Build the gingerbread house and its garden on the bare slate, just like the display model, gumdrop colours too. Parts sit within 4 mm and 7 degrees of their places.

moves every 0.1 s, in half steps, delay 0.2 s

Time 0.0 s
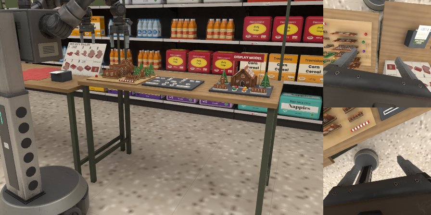C518 R437542688500600500582500443110e442446631 L366544780500600500418500557110e305469777

hold
R500496500 L500496500
R500484500e500486500 L500486500e500486500
R500470500e500470500 L500470500e500470500
R500458500e500458500 L498456499e500458500
R498448499e497452497 L498448499e499452497
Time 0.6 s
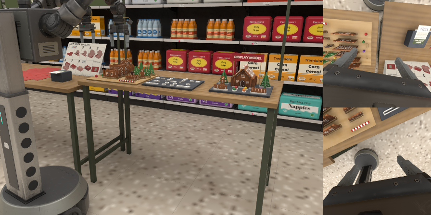C518 R437540689500600500582500443110e441445631 L366542781500600500418500557110e306468777

R498446499e497452497 L498448499e499452497
R498454499e498456499 L500454500e501456498
R500458500e500458500 L500458500e500458500
R500460500e500458500 L502458501e500458500
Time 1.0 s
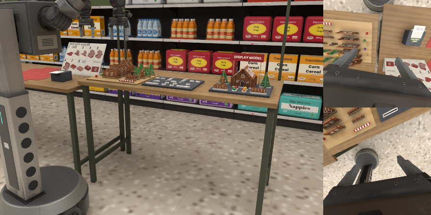C518 R437530688500600500582500443110e441436630 L366531780500600500418500557110e305459776

R500460500e502458501 L500458500e500458500
R500458500e500458500 L500456500e500458500
R500460500e500460500 L498460499e500460500
R500460500e500460500 L500462500e500460500
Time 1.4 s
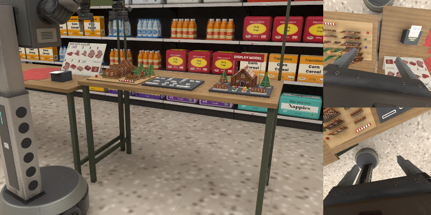C518 R437521688500600500582500443110e441427630 L366523781500600500418500557110e305450776

R498458499e500460500 L500460500e500460500
R500462500e502460501 L500462500e499462502
R500472500e507464505 L500472500e500466504
L500486500
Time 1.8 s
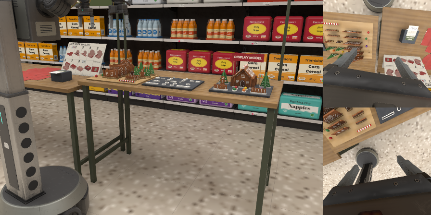C518 R437512688500600500582500443110e441419630 L366514781500600500418500557110e305441776

R500496500
hold
hold
hold
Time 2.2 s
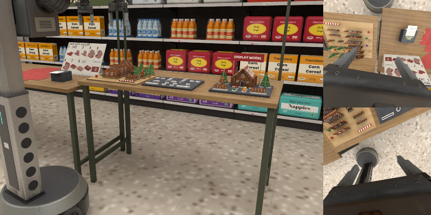C518 R437510688500600500582500443110e442414631 L366512781500600500418500557110e306437777

hold
B500500496
B500500489
R500500500 B500500481
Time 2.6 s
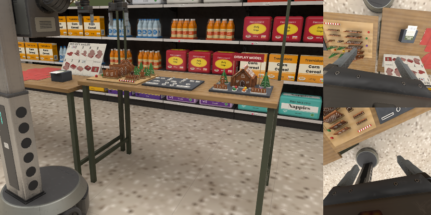C518 R437510688500600500582500443110e442414631 L366512780500600500418500557110e306437777

B500500472
R501500496 B500500464
L501500496 B500500456
R501500496 L501500496 B500500450
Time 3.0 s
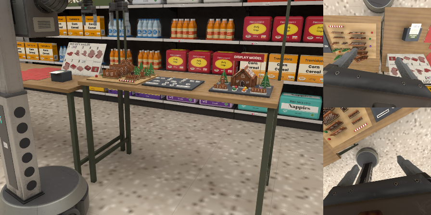C518 R439510680500600500578500438110e440414624 L375512777500600500422500562110e312437777

L501498496 B500500445
L501498498 B500500439
R499498497 B500500432
B500500429
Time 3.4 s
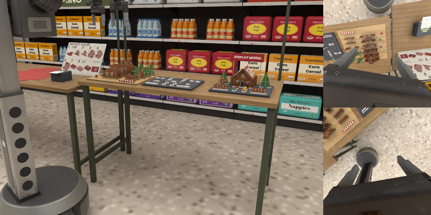C518 R443510658500600500567500426110e435414604 L394512764500600500433500574110e331437774

B500500424
R499500497 B500500423
L501500498 B500500419
B500500417
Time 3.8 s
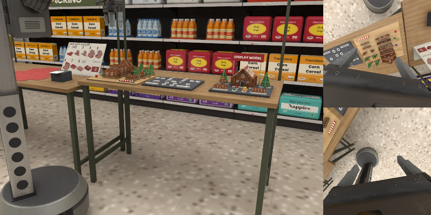C518 R441510627500600500549500413110e422414577 L417512742500600500451500587110e357437766

B500500417
L498498499 B500500418
B500500421
B500500422
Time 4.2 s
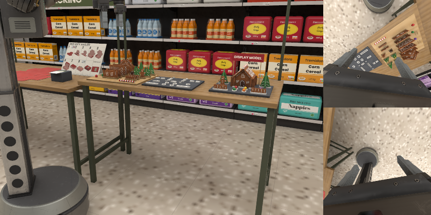C518 R431510595500600500526500403110e400414551 L437512711500600500474500597110e385437749

B500500426
B500500428
B500500433
B500500439
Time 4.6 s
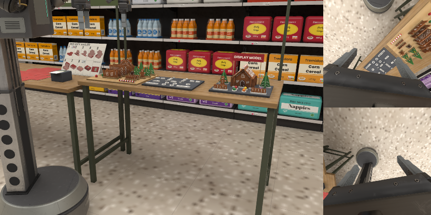C518 R415510567500600500503500400110e374414532 L447512679500600500497500600110e406437728

L499500502 B500500445
L499500504 B500500452
B500500460
R502498505 B500500466
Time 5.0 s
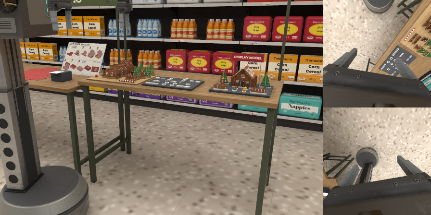C518 R398510549500600500485500401110e350414521 L450512653500600500515500599110e419437708

L500500504 B500500474
B500500482
R501500503 L500500504 B500500491
B501500498
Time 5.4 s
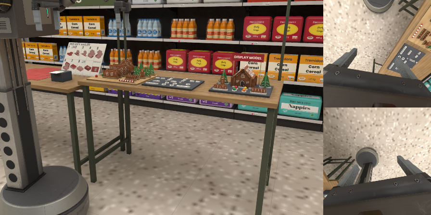C518 R388510541500600500475500403110e336414517 L449512640500600500525500597110e425437696

R501500503 B506500500
B513500500
B520500501
B526500501
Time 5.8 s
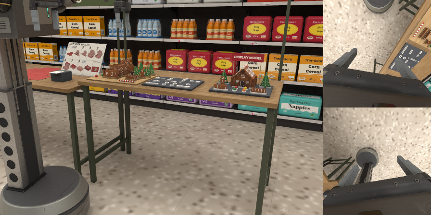C518 R388510540500600500474500403110e335414517 L450511639500600500526500597110e427437694

B532500500
B539500500
B544500500
B548500500
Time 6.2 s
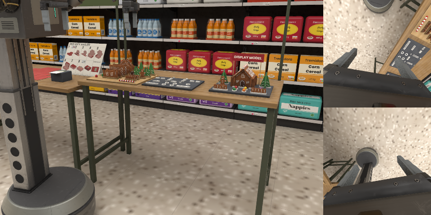C518 R401510537500600500474500403110e346414514 L463512635500600500526500597110e437437692

B554500500
B557500500
B561500500
B564500500
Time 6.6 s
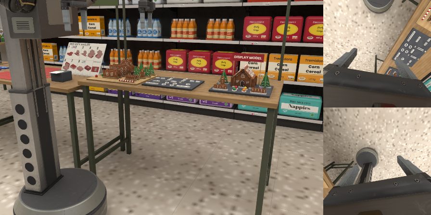C518 R422510531500600500474500403110e367414508 L484511630500600500526500597110e458437686

B566500499
B568500499
B570500500
B571500500
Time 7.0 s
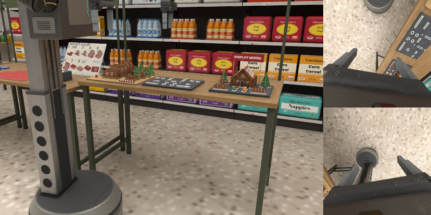C518 R450510524500600500474500403110e393414501 L512512622500600500526500597110e485437679

B570500500
B568500500
B566500500
B565500499
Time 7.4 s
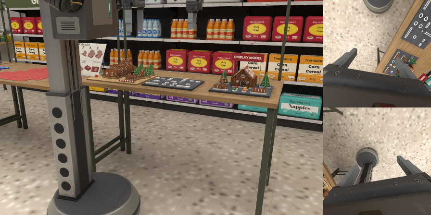C518 R480510516500600500474500403110e423414493 L542512614500600500526500597110e515437671

B562500499
B558500500
B555500500
B549500500
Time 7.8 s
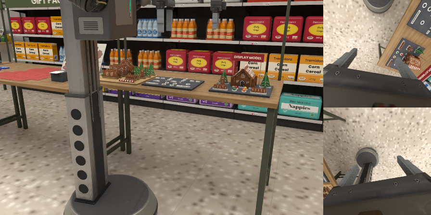C518 R507510509500600500474500403110e450414486 L569512607500600500526500597110e542437663

B544500500
B540500500
B533500500
B527500500
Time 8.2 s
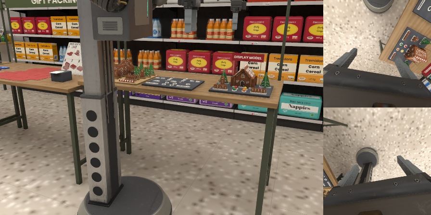C518 R527510503500600500474500403110e472414480 L590512601500600500526500597110e564437658

B521500500
B514500500
B508500500
B502500502
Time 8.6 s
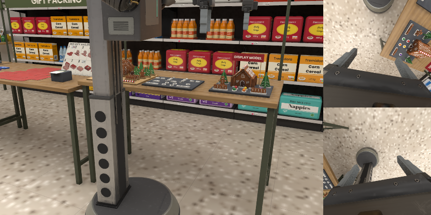C518 R538510500500600500474500403110e484414477 L601512598500600500526500597110e576437655

B500500508
B499500517
B500500526
R505500504 L505502504 B500500534
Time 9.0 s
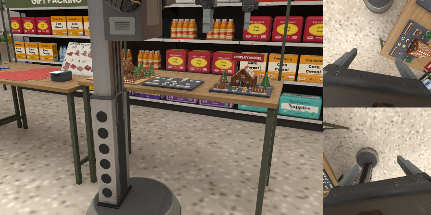C518 R540510501500600500476500403110e487414477 L601511600500600500524500597110e577437655

B500500542
R503500503 B500500550
B500500556
L497498503 B500500563
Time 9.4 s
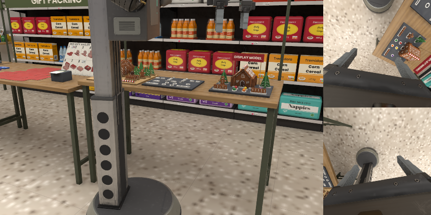C518 R553510511500600500487500401110e500414480 L602512617500600500513500599110e572437667

R499498502 B500500568
B500500573
B500500576
L499500502 B500500579
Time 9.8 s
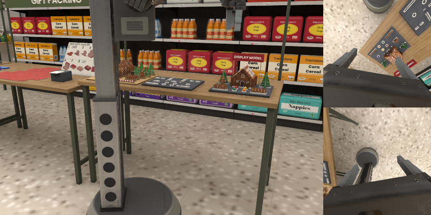C518 R570510531500600500506500400110e524414491 L598512645500600500494500600110e560437687

R499498504 B500500579
B500500581
B500500581
R498500499 B500500580
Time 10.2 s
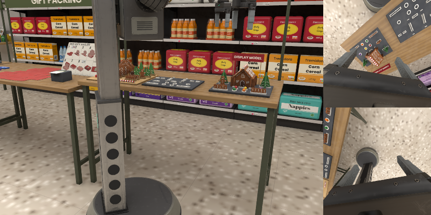C518 R586510561500600500530500405110e551414510 L585512677500600500470500595110e538437709

B500500578
B500500575
B500500570
B500500565
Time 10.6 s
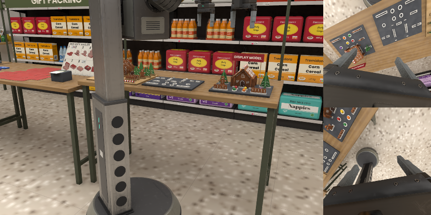C518 R594510593500600500552500415110e572414535 L565512706500600500448500585110e512437725

B500500559
B500500553
R501500496 B500500546
B500500538
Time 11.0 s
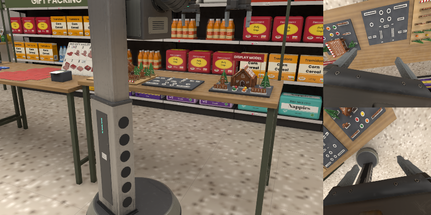C518 R594510619500600500568500426110e585414559 L545512724500600500432500574110e488437734

B500500530
L501498496 B500500522
R500500496 B500500512
L503500497
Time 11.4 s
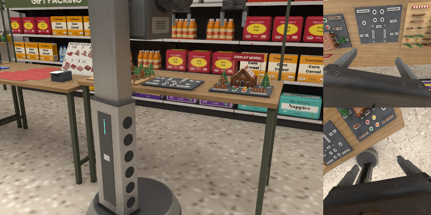C518 R593510634500600500575500434110e590414575 L532512733500600500425500566110e472437736

L503500497
hold
hold
hold
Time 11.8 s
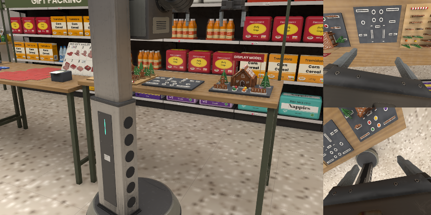C518 R592510635500600500576500435110e591414577 L531512734500600500424500565110e470437736

L484504503500504500460e485492505
L468510505500510500460e468484512
L441516510500518500460e441472521
L416524514500524500460e420468526
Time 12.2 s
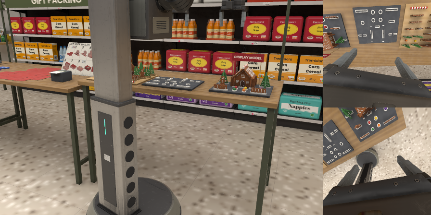C518 R593510635500600500576500435110e591414577 L529512734500600500425500566110e469437736

L397528519500528500460e407480534
L390530521498530499460e402498541
L390532521498532499463e400510540
L392534520500532500500e402514534
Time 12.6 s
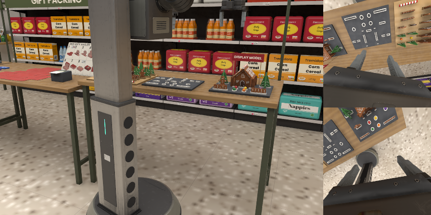C518 R592510635500600500576500435110e591414577 L512517737500600501438500579054e455432742

L392534516500532500500e402518528
L393532514499530502500
L391534513499530502500
L392536516500532500500
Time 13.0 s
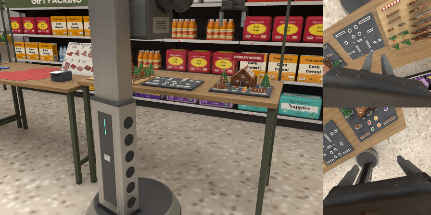C518 R592510635500600500576500435110e591414577 L489525741501600500458500591024e433434749

L393542518500530500500
L397546519499530502500e404536505
L399544518499530502500e406540500
L402540517502530501500e400552495
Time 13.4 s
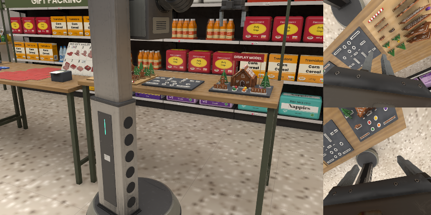C518 R592510635500600500576500435110e591414577 L467533744501600500479500598024e412441753

L398544516502530501500e398556488
L398546516500528500500e399558480
L398548516500530500500
L398552516502530501500
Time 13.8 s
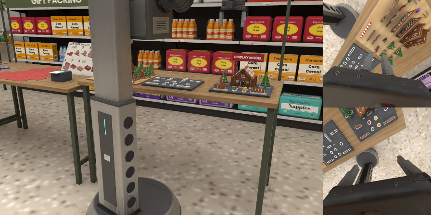C518 R593510635500600500576500435110e591414577 L446542748501600500501500600024e391451752

L401556515501530503500
L405558514499528502500
L412568512500526500500
L423580512502526501500
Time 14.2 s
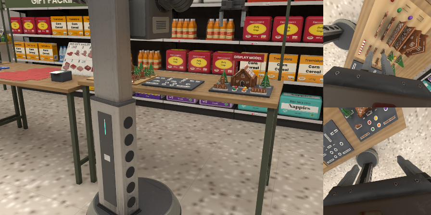C518 R592510635500600500576500435110e591414577 L425553751500600500522500598024e370465745

Re500502500 L445592512502522501500e470546476
L465598508502516501500e495534492
L480594503502512501500e507526505
Re498502499 L490580503502508501500e513520511
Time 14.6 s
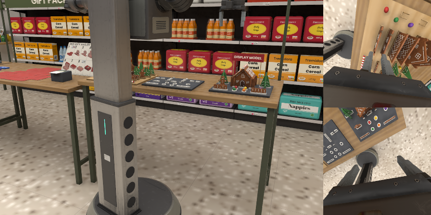C518 R592510635500600500576500435110e591414577 L411571754500600499538500593024e358476737

L497556501500504500500e514514509
L500536500500502500500e510510508
L502516501501502498500
L502504501
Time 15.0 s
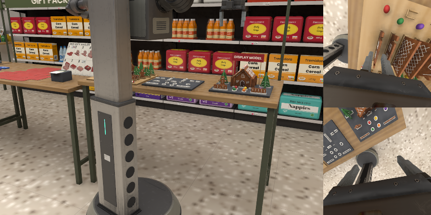C518 R592510635500600500576500435110e591414577 L408586754500600499542501591024e361481739

hold
hold
hold
L499510502
L501522503
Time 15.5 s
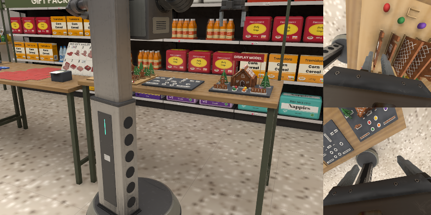C518 R592510635500600500576500435110e591414577 L408587754500600500543500590024e361482739

L501530503
L499532502
L500526500
L502518501
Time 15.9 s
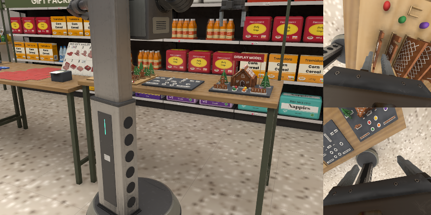C518 R592510635500600500576500435110e591414577 L409591755500600500543500590024e363483740

L500510500
hold
hold
L500498500500500500476
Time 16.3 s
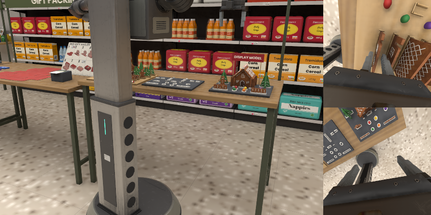C518 R592510635500600500576500435110e591414577 L409595755500600500543500590024e365484742

hold
hold
hold
hold
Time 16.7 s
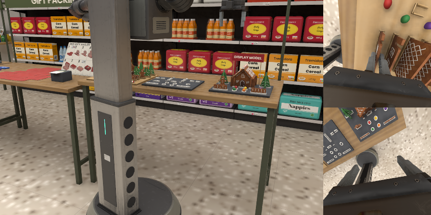C518 R592510635500600500576500435110e591414577 L409595755500600500543500590006e365484742

hold
L500486500
L500468500
L502444501500506500500
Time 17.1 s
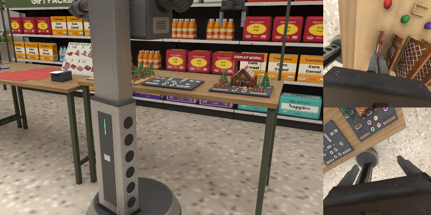C518 R592510635500600500576500435110e591414577 L409595755500600500543500590005e365484742

L507428498502512501500
L528426493500520500500
L555438488499526502500
L581452483499532502500
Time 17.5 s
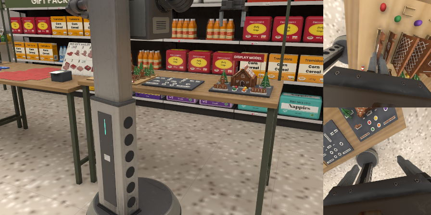C518 R592510635500600500576500435110e591414577 L410583755500600501548499588005e361481739

Re501500498 L598466478499536502500e578484554
L609478476500536500500e596484559
L612486475500534500500e609490557
L608494472498532499500e614494550
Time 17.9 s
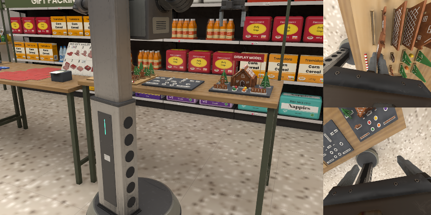C518 R592510635500600500576500435110e591414577 L427573751500600500567500574005e370479746

L610496474498534499500
L609496476500532500500
L612498475500532500500
L611500477501532498500
